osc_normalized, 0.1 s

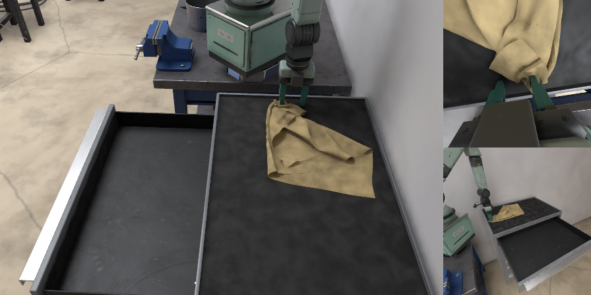R 292 -127 124, 0 -1 -100, -71 -71 0, 52. Camera 885 -938 850, -55 48 -68, 67 75 0

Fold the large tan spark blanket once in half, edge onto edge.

[0.002, -0.003, 0.047, 0.000, 0.000, 0.000, -0.11]
